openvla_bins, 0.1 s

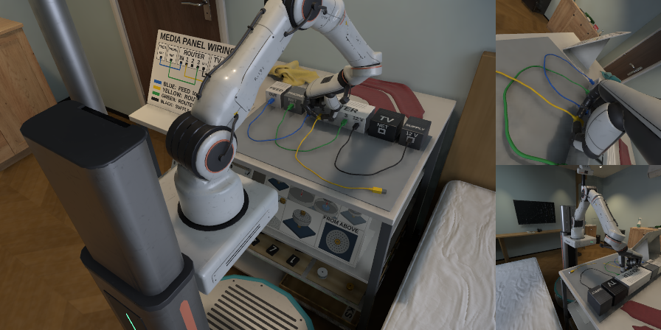R 258 -170 1351, 13 62 77, -84 -35 42, 1, tips 25 50 154, 26 80 156, 9 64 89, -14 61 80, -31 60 72. Base. Camera 797, -8 -76 -65

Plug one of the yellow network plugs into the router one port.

128 127 128 134 129 125 0 128 128 128 128 128 128 128 128 128 128 128 128 128 128 128 128 128 128
